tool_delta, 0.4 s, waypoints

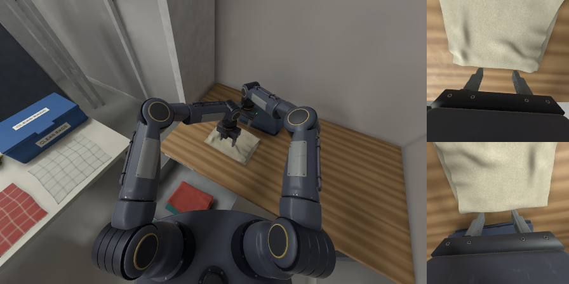R 172 695 620, 0 100 0, -80 0 60, 58. L 73 695 490, 0 100 0, 83 0 -56, 63. Base. Head 0 55. Camera 1592, 0 82 57, 100 0 0

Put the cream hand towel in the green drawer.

R498505500500500495501 L500503500500500500497 E500500
